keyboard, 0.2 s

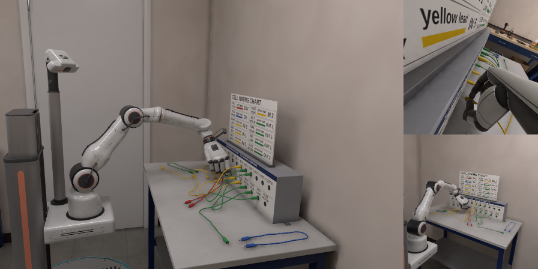R 145 524 1499, 25 96 9, 29 1 -96, 0, tips 26 53 154, 26 78 157, 9 64 89, -14 62 79, -31 60 72. Base. Camera 573, 1 20 98, 100 -4 0

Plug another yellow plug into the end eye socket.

> d3 w1
